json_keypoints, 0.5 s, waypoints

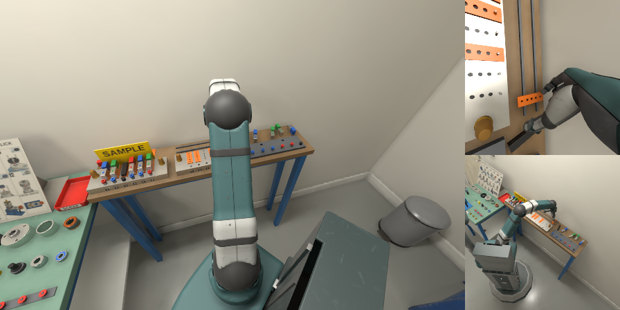R 443 -445 60, -40 -30 -87, 91 -2 -41, 45, tips 15 5 126, 15 87 127, 6 44 73. Base. Head -53 44. Camera -10 107 600, 43 -57 -69, -80 -60 0
{"arm": {"points": [490.3, -408.9, 163.8, 412.9, -444.1, 73.0, 472.4, -445.6, 46.3], "thumb": [15.4, 5.1, 125.6], "index": [15.3, 87.1, 126.7], "middle": [6.3, 43.6, 73.0]}, "base": [0.0, 0.0, 0.000], "head": [-0.924, 0.768]}

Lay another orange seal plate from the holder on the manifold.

{"arm": {"points": [464.3, -432.6, 159.0, 420.2, -431.3, 41.5, 481.3, -473.0, 41.4], "thumb": [15.4, -0.6, 124.7], "index": [15.3, 94.1, 125.9], "middle": [6.3, 43.4, 74.2]}}
